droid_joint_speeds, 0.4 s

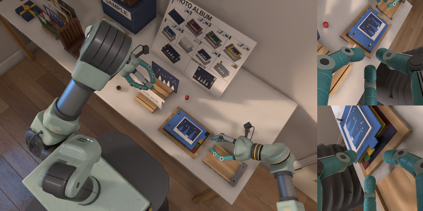R joints 75 55 -87 91 -63 80 -101, 454 -174 864, -23 81 -54, -1 -56 -83, 40, tips 0 -28 147, 24 14 147, -24 14 146. L joints 145 -16 143 127 44 103 139, 408 138 1035, 17 -72 -67, -38 -67 63, 19, tips 0 18 147, 15 -9 147, -15 -9 147. Torso joints 281. Base. Camera 84 -161 1802, 33 26 -91, 65 -76 2

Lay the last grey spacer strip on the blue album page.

[0.34, 0.16, -0.17, 0.29, -0.53, 0.09, 0.42, 0.71, 0.000, 0.000, 0.000, 0.000, 0.000, 0.000, 0.000, 0.000, 0.000, 0.00, 0.00, 0.00, 0.00, 0.00, 0.00, 0.00, 0.86, 0.000, 0.000, 0.000, 0.000, 0.000, 0.000, 0.000, 0.000, 0.000, 0.000, 0.000, 0.000, 0.000]
